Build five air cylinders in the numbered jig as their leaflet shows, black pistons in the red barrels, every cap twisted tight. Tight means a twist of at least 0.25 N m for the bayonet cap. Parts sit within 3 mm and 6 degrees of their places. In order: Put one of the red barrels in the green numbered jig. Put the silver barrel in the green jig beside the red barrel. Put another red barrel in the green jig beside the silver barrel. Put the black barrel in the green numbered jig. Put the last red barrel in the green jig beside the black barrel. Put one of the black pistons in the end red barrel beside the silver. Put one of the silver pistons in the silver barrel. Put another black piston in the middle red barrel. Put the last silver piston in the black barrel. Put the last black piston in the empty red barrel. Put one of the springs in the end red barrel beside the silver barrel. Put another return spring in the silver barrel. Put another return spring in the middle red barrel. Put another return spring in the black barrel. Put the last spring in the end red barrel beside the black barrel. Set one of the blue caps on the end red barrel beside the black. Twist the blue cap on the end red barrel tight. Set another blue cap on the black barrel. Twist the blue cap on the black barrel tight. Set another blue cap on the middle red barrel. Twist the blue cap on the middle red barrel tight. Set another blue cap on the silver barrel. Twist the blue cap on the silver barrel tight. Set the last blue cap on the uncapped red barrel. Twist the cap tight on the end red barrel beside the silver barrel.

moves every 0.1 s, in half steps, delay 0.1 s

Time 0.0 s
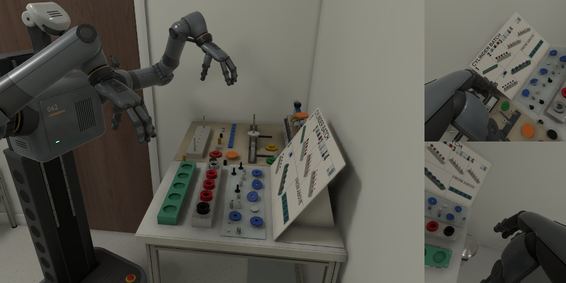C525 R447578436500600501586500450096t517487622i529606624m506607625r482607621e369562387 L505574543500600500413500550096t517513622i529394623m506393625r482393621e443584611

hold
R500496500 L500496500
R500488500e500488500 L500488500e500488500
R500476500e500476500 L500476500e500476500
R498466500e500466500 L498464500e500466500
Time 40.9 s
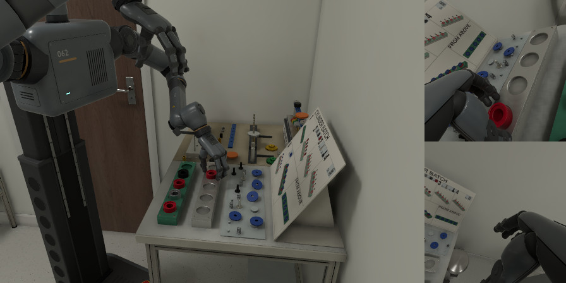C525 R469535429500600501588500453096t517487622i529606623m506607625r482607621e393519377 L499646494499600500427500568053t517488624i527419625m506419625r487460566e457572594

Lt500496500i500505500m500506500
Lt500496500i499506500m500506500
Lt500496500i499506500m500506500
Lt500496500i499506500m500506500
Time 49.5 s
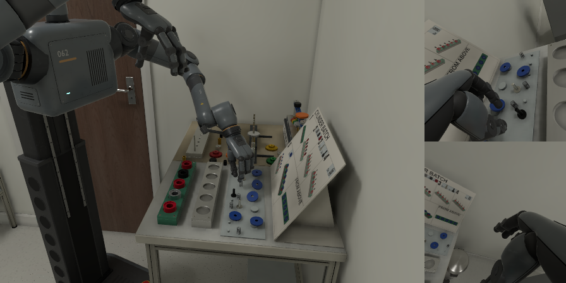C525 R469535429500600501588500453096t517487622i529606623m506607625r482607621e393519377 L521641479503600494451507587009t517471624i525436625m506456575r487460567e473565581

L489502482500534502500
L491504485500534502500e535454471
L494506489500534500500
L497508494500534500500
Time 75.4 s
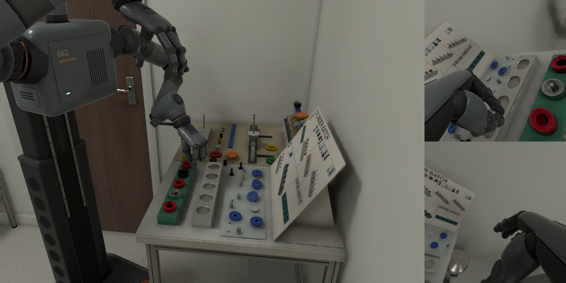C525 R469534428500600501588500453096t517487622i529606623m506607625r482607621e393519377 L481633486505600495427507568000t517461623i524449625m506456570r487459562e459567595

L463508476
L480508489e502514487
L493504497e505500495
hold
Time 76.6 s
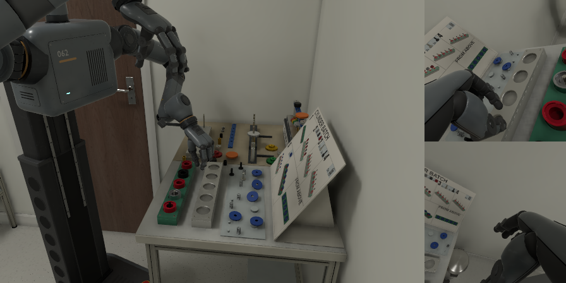C525 R469535429500600501588500453096t517487622i529606623m506607625r482607621e393519377 L491635492505600495427507568007t517470624i525437625m506456575r487460566e459564596

L582504550500500500500
L582504550e511454506
L580504551
L571510546
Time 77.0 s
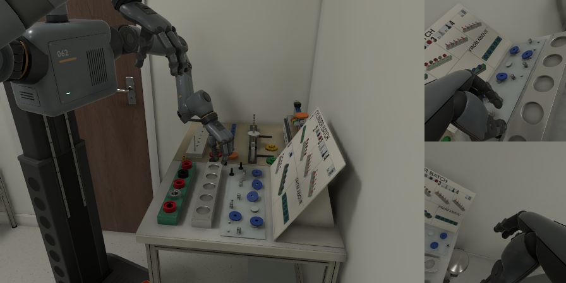C525 R469534429500600501588500453096t517487622i529606623m506607625r482607621e393519377 L507636502505600495427507568008t517471623i525436625m506456575r487460567e461553599

L560518538
L539526524
L521530513
L509520506
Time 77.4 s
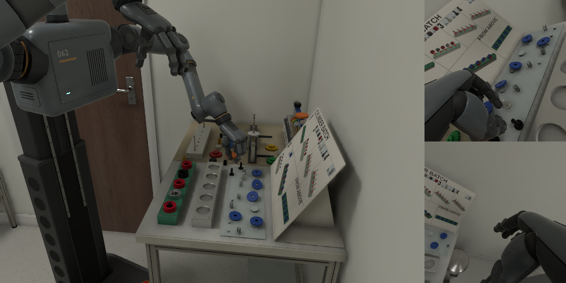C525 R469535429500600501588500453096t517487622i529606623m506607625r482607621e393519377 L520641510504600495427507568008t517471623i525436625m506456575r487460567e462551599

hold
L498500498
hold
hold
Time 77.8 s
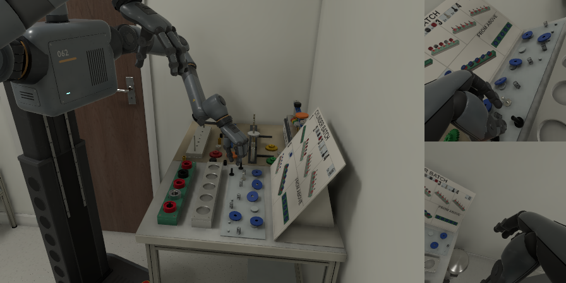C525 R469535429500600501588500453096t517487622i529606623m506607625r482607621e393519377 L521643511505600495427507568008t517471623i525436625m506456575r487460567e462553598

hold
L493514495
L486530490
L491530494
L498522498
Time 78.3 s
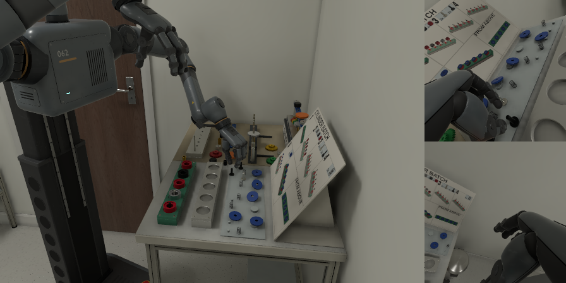C525 R469535429500600501588500453096t517487622i529606623m506607625r482607621e393519377 L519646510505600495427507568008t517471623i525436625m506456575r487460567e462556598

L500516498
L500512500
L500506500
hold
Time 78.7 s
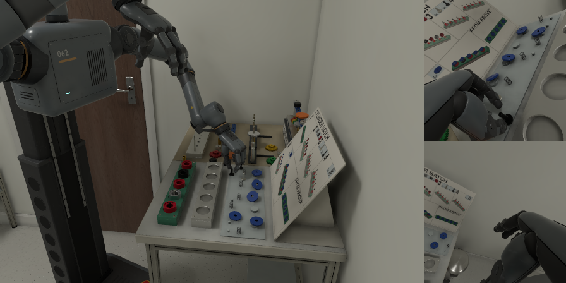C525 R469535429500600501588500453096t517487622i529606623m506607625r482607621e393519377 L519650509505600495427507568008t517471623i525436625m506456575r487460567e461560597

hold
Lt500497500i500501500
L500500500t500495500i500504500
hold
Lt500496500i500504500
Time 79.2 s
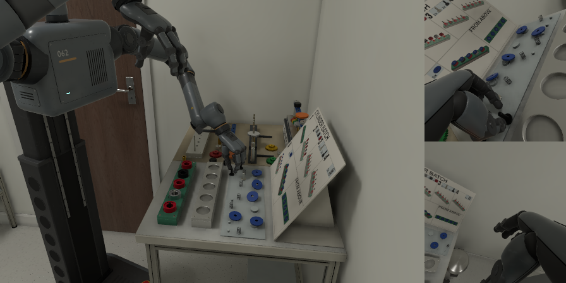C525 R469535429500600501588500453096t517487622i529606623m506607625r482607621e393519377 L519650509505600495427507568005t517469623i525437625m506456575r487460567e461560597

Lt500496500i500504500
Lt500496500i500504500
Lt500496500i500504500
Lt500496500i500504500
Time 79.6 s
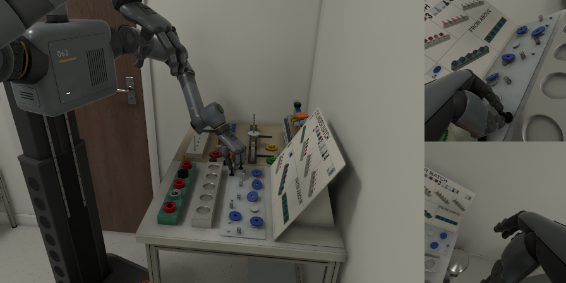C525 R469535429500600501588500453096t517487622i529606623m506607625r482607621e393519377 L519650509505600495427507568000t517463623i524443625m506456575r487460567e461560597

Lt500496500i500504500
Lt500496500i500505500
Lt500498499i500503499m500500499
Lt501497499i500504499m500500498r500500498
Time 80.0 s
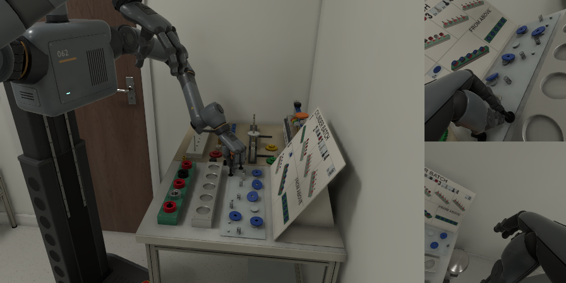C525 R469535429500600501588500453096t517487622i529606623m506607625r482607621e393519377 L519650509505600495427507568000t517460624i524447625m506456575r487460567e461560597

Lt501496499i500504499m500500497r500500497
Li500504499m500500497
L500498500m500500497r500499498
L500488500r500499498
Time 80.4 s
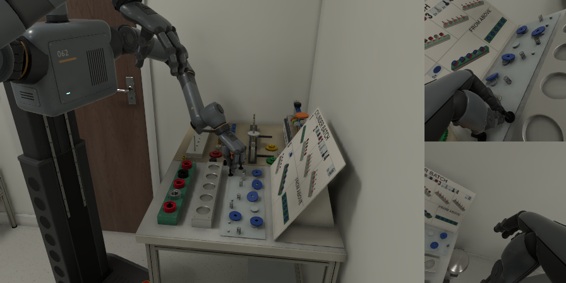C525 R469535429500600501588500453096t517487622i529606623m506607625r482607621e393519377 L519650509505600495427507568000t517459624i524448625m506456572r487460564e461560597

L498476500
L498460500
L496446499
L480438489
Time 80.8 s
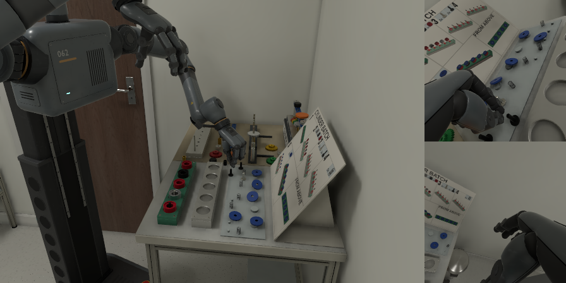C525 R469535429500600501588500453096t517487622i529606623m506607625r482607621e393519377 L519645509505600495427507568000t517459624i524448625m506456570r487459562e461556598

L461440476
L438464462e500488502
L420486449
L413498446
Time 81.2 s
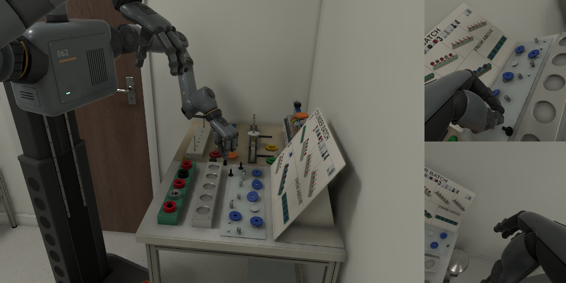C525 R469534429500600501588500453096t517487622i529606623m506607625r482607621e393518377 L511634504505600495427507568000t517459624i524448625m506456570r487459562e461549600

L411500447t500497499i500503499
L413500446
L415500446
L422500451e499558472
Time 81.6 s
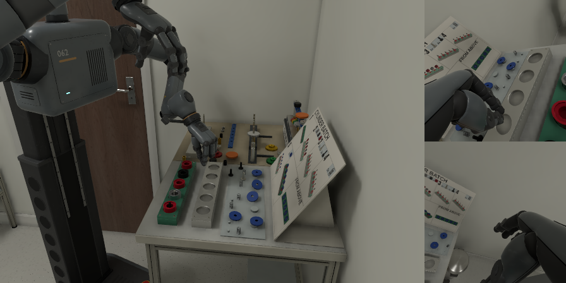C525 R469535429500600501588500453096t517487622i529606623m506607625r482607621e393518377 L489633491505600495427507568000t516459624i524448625m506456570r487459562e460560598

L434502459e499550472
L450506468e496542476
L464508478
L480506489
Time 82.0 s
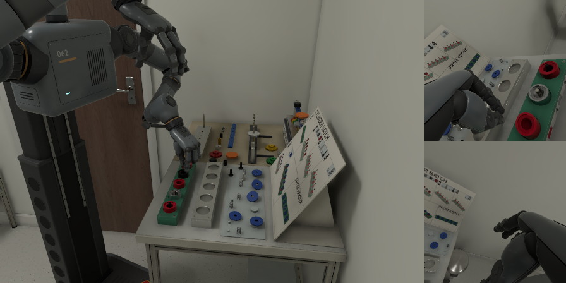C525 R469534428500600501588500453096t517487622i529606623m506607625r482607621e393519377 L476634483505600495427507568000t516459624i524448625m506456570r487459562e459572592

hold
L500502500
hold
hold
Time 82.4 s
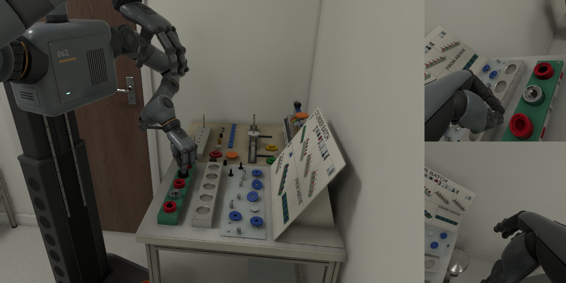C525 R469535429500600501588500453096t517487622i529606623m506607625r482607621e393519377 L474634482505600495427507568000t516459624i524448625m506456570r487459562e458574591

hold
L514500510t501498499i500501499
L532500521t500504500i500496500m500500502r500501502
L548502530t500511500i501489500m500500504r500501504
L557504536t500512500i501488500m500500504r500501504
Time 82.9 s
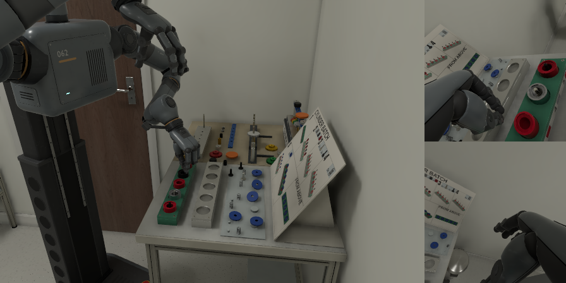C525 R469535428500600501588500453096t517487622i529606623m506607625r482607621e393519377 L477634483505600495427507568000t516459623i524448625m506456570r487459562e459571592

L569504543i501492500m500500503
L576504547
L578502549e509444517
L578502549
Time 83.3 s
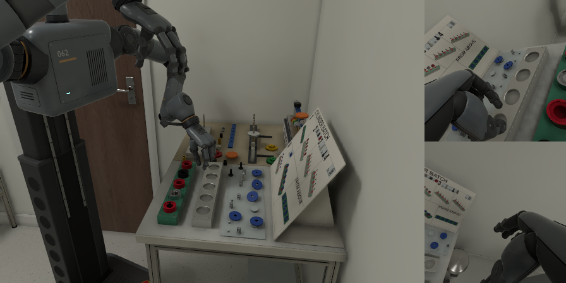C525 R469535429500600501588500453096t517487622i529606623m506607625r482607621e393519377 L490635492505600495427507568008t516471623i525436625m506456575r487460566e460561597

L578502549
L578506549
L569512543
L555518535
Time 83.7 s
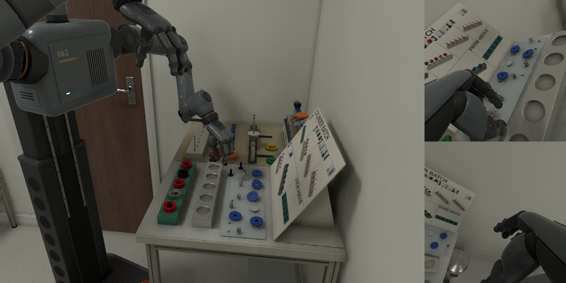C525 R469535429500600501588500453096t517487622i529606623m506607625r482607621e393519377 L510637504504600495427507568009t516471623i525436625m506456575r487460566e461552600

L537526524
L521528513
L507520505
hold
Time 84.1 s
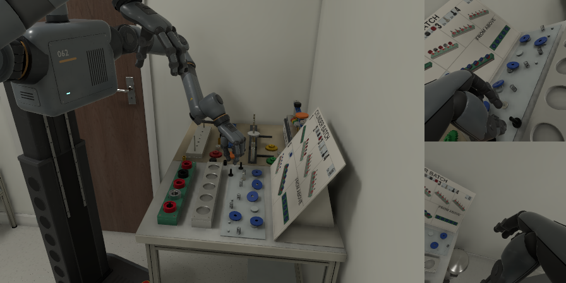C525 R469535429500600501588500453096t517487622i529606623m506607625r482607621e393519377 L518641509504600495427507568009t516471623i525436625m506456575r487460566e462553599

L500500500
hold
L500502500
L495514497
L493528493
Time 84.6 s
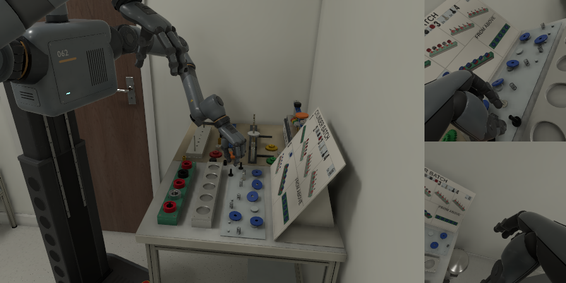C525 R469535429500600501588500453096t517487622i529606623m506607625r482607621e393519377 L519643510505600495427507568009t516471623i525436625m506456575r487460566e462554599

L495530493
L499522496
L500516500
L500512500
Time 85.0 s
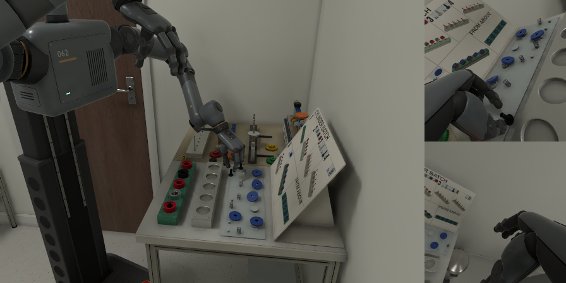C525 R469535429500600501588500453096t517487622i529606623m506607625r482607621e393519377 L518649508505600495427507568009t516471623i525436625m506456575r487460566e461559597

hold
hold
hold
Lt501496500i500505500
hold
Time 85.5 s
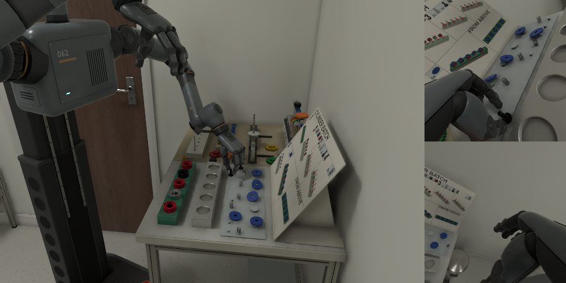C525 R469535429500600501588500453096t517487622i529606623m506607625r482607621e393519377 L518650508505600495427507568009t516471623i525436625m506456575r487460566e461561597

Lt500496500i499505500
Lt500496500i500505500
Li500505500
Lt500497500i499506500
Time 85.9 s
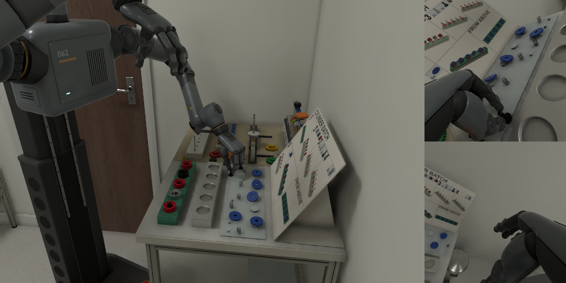C525 R469535429500600501588500453096t517487622i529606623m506607625r482607621e393519377 L518650508505600495427507568000t517466623i524443625m506456575r487460566e461561597

Lt500496500i499506500
Lt500499500i500503499
Lt501498499i500503498m500500498r500499498
Lt501497499m500500497
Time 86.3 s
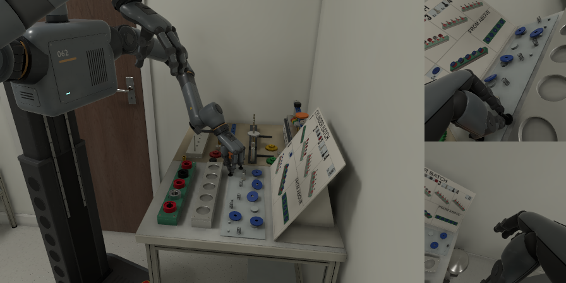C525 R469535429500600501588500453096t517487622i529606623m506607625r482607621e393519377 L518650508505600495427507568000t516465624i524446626m506456575r487460566e461560597

L500494500t501496499i500504499m500500497r500500497
L498482500m500500497r500500498
L498468500t500500501i500499501m500500503r500500502
L500454500t500497501i500500501r500500503
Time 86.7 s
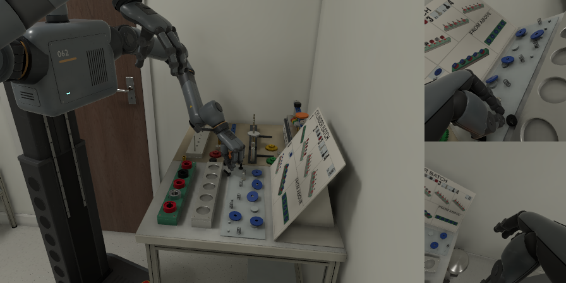C525 R469535429500600501588500453096t517487622i529606623m506607625r482607621e393519377 L518647509505600495427507568000t517462623i524449624m506456571r487460563e461559597

L491442494m500500503e510450508
L472436483t500498500
L450450472t500496498i500505498m500500498r500500499
L429474458m500500497r500500498
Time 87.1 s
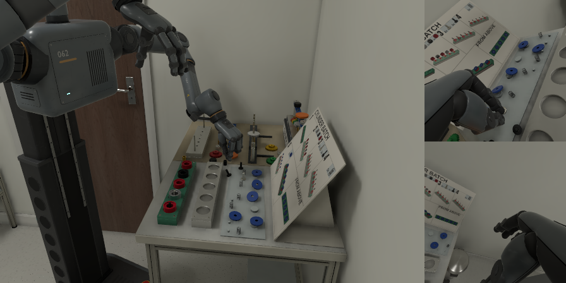C525 R469535429500600501588500453096t517487622i529606623m506607625r482607621e393519377 L514635506505600495427507568000t517461624i524448625m506456575r487460566e462550599

L418494450t500496499m500500497r500500497
L414500448m500500497
L414500448r500500498
L415500446e498558478
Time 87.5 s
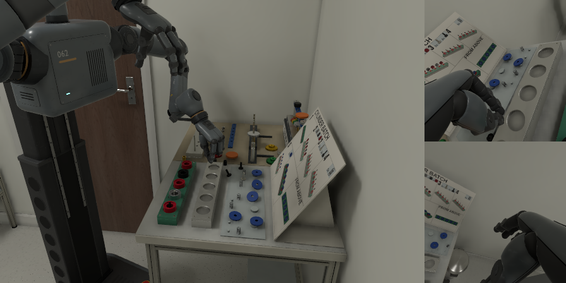C525 R469534429500600501588500453096t517487622i529606623m506607625r482607621e393519377 L498633497505600495427507568000t516461624i524450625m506456571r487460564e461555599

L420500449e499556474
L427500456
L441504466
L457510475
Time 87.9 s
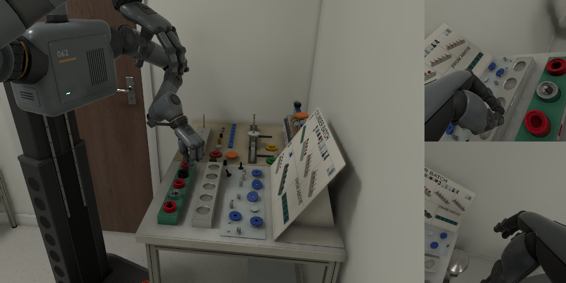C525 R469535428500600501588500453096t517487622i529606623m506607625r482607621e393519377 L479633485505600495427507568000t516460624i524449625m506456570r487460562e460568594

L473508485
L489504494
hold
hold
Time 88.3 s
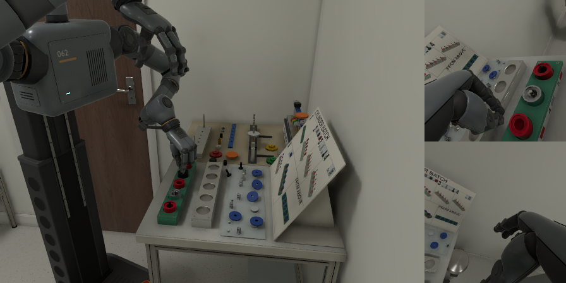C525 R469535429500600501588500453096t517487622i529606623m506607625r482607621e393519377 L474634482505600495427507568000t516460624i524449625m506456570r487460562e458574591

hold
L516500509t501498499i500502499
L532502519t500503500i500496501m500500502r500500502
L546504528t500509500i501489501m500500504r500500504
L557502534t500511500i501488500m500500504
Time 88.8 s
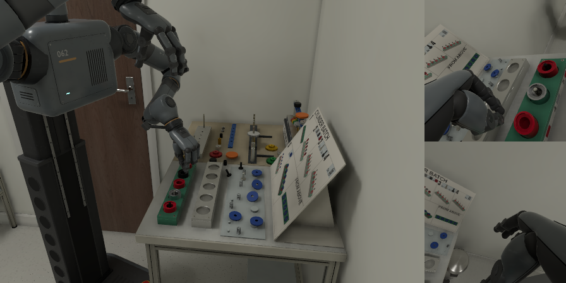C525 R469535428500600501588500453096t517487622i529606623m506607625r482607621e393519377 L478635484505600495427507568000t516461624i524448625m506456571r487460563e459571592

L566502541e510446523
L573504546r500500501
L578504547i500498500
L578504547
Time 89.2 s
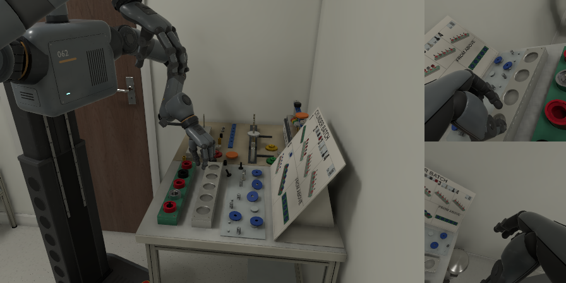C525 R469535429500600501588500453096t517487622i529606623m506607625r482607621e393519377 L492635493505600495427507568008t516471624i525437625m506456574r487460566e460561597

L576502547
L576504547
L567512543
L555518533500498500500
